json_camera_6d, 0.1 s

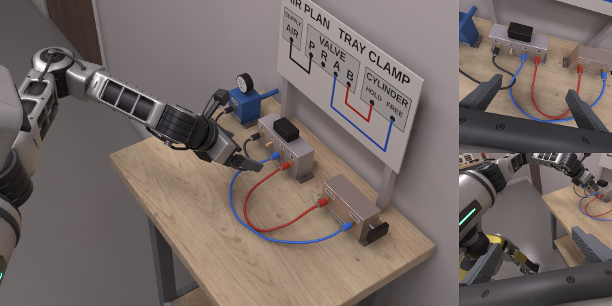R -138 231 832, -27 -28 92, 95 -26 20, 110. L 26 -5 1331, 60 23 77, 54 59 -60, 102. Base. Camera 1079, 0 -72 -70
{"right": {"position": [-0.138, 0.231, 0.832], "rotation": [-0.184, -0.926, -0.331, 0.946, -0.258, 0.197], "gripper": 0.110}, "left": {"position": [0.026, -0.005, 1.331], "rotation": [0.591, -0.775, -0.222, 0.543, 0.586, -0.602], "gripper": 0.102}, "base": [0.000, 0.000, 0.000]}

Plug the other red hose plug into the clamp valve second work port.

{"right": {"position": [-0.138, 0.231, 0.832], "rotation": [-0.184, -0.926, -0.331, 0.946, -0.258, 0.196], "gripper": 0.110}, "left": {"position": [-0.002, -0.009, 1.303], "rotation": [0.559, -0.787, -0.260, 0.543, 0.585, -0.603], "gripper": 0.110}, "base": [0.000, 0.000, 0.000]}
